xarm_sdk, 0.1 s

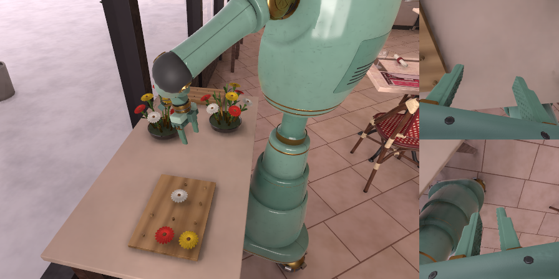R 274 -298 1004, 0 0 -100, 14 -99 0, 22. L 208 377 938, -14 -12 -98, 35 -93 6, 69. Base. Camera -444 802 1551, 60 -48 -63, -63 -78 0
right.set_servo_cartesian([273.9, -297.6, 1004.3, -179.9, -0.2, 7.8])
right.set_gripper_position(168)
left.set_servo_cartesian([207.9, 377.4, 938.1, 176.3, 9.7, 19.9])
left.set_gripper_position(532)
base.move(0.0, 0.0, 0.0)

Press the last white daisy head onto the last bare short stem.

right.set_servo_cartesian([274.0, -297.7, 1004.2, -179.9, -0.2, 7.8])
left.set_servo_cartesian([170.7, 415.7, 926.9, 177.1, 7.4, 20.1])
base.move(0.3, -0.1, 0.0)
